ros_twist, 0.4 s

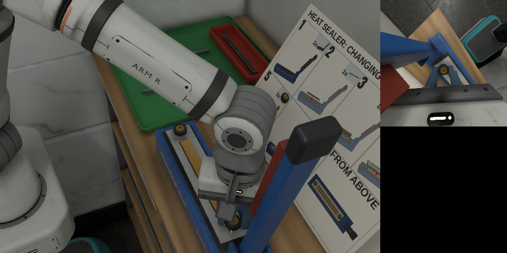R 398 -361 109, 0 0 -100, -79 62 0, 27. Base. Camera 157 -687 717, 32 63 -70, 89 -46 -1

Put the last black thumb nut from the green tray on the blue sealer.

twist: {linear: {x: 0.002, y: 0.003, z: -0.012}, angular: {x: 0.00, y: 0.00, z: 0.00}}
gripper: {position: 0.001}
cmd_vel: {linear: {x: 0.000, y: 0.000}, angular: {z: 0.000}}
